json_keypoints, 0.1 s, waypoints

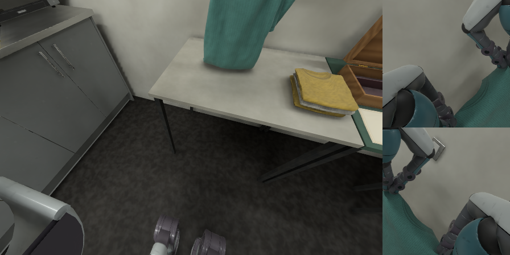R 899 -70 358, 18 0 -98, 92 37 17, 0, tips 21 48 153, 30 62 155, 6 60 153. L 899 98 360, 18 0 -98, -93 33 -17, 0, tips 21 -51 154, 32 -60 154, 6 -65 155. Base. Head 17 57. Camera 246 21 411, 52 16 -84, 29 -96 0
{"right": {"points": [877.1, -69.8, 475.6, 889.8, -73.2, 355.9, 908.1, -65.9, 359.3], "thumb": [21.1, 48.2, 153.3], "index": [29.8, 61.5, 154.5], "middle": [5.9, 60.0, 153.3]}, "left": {"points": [877.7, 98.4, 477.9, 890.0, 101.1, 358.1, 908.6, 94.6, 361.5], "thumb": [21.0, -50.8, 154.0], "index": [31.5, -60.2, 154.3], "middle": [6.4, -65.2, 155.3]}, "base": [0.0, 0.0, 0.000], "head": [0.297, 0.992]}

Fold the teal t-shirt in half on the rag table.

{"right": {"points": [889.2, -69.8, 511.1, 902.0, -73.2, 391.4, 920.3, -65.9, 394.8], "thumb": [25.8, 80.7, 139.2], "index": [27.8, 39.4, 143.8], "middle": [6.8, 52.2, 148.9]}, "left": {"points": [889.7, 98.5, 513.1, 901.4, 101.6, 393.2, 920.8, 94.7, 396.8], "thumb": [25.5, -85.2, 138.4], "index": [28.0, -41.6, 145.5], "middle": [7.0, -52.7, 148.4]}, "base": [-0.1, 0.0, 0.000]}
